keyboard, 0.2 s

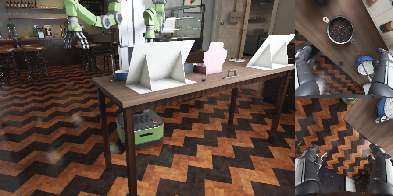R -466 108 1290, 0 100 0, 93 0 -38, 126, tips 18 -74 147, 18 74 147, -18 74 147, -18 -74 147. L 15 165 1451, 0 100 0, -20 0 -98, 126, tips 18 86 139, 18 -86 139, -18 -86 139, -18 86 139. Base. Camera 1160, -1 34 94, 100 2 0

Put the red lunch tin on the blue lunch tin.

L> d34 f36 w5
